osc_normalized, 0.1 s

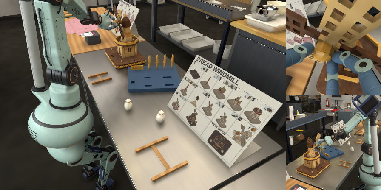R 447 173 258, 89 13 -44, -26 -64 -73, 20, tips 0 -41 146, 6 2 148, -6 2 148. Base. Camera -358 -878 690, 56 55 -61, 70 -71 0

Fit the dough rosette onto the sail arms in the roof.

[0.000, 0.000, 0.000, 0.000, 0.000, 0.000, 0.68, 0.000, 0.000, 0.000, 0.000, 0.000, 0.000, 0.000, 0.000, 0.000, 0.000, 0.000, 0.000]
